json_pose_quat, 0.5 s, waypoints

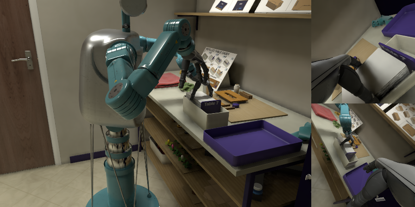R 338 -314 1123, 0 0 -100, 77 64 -1, 96, tips 15 -12 123, 21 106 124, 4 106 125. L 452 62 934, -3 1 -100, -97 -25 3, 96, tips 15 10 124, 21 -101 125, 4 -101 126. Base. Camera 187 -1226 1375, 1 94 -34, 100 -2 0
{"right": {"position": [0.338, -0.314, 1.123], "rotation": [0.001, -0.423, -0.906, 0.003], "gripper": 0.096, "thumb": [0.015, -0.012, 0.123], "index": [0.021, 0.106, 0.124], "middle": [0.004, 0.106, 0.125]}, "left": {"position": [0.452, 0.062, 0.934], "rotation": [0.006, 0.792, -0.610, -0.014], "gripper": 0.096, "thumb": [0.015, 0.010, 0.124], "index": [0.021, -0.101, 0.125], "middle": [0.004, -0.101, 0.126]}, "base": [0.000, 0.000, 0.000]}

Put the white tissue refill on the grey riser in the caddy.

{"left": {"position": [0.452, 0.062, 0.935], "thumb": [0.015, 0.012, 0.123], "index": [0.021, -0.107, 0.124], "middle": [0.004, -0.106, 0.126]}, "base": [0.000, -0.001, 0.000]}
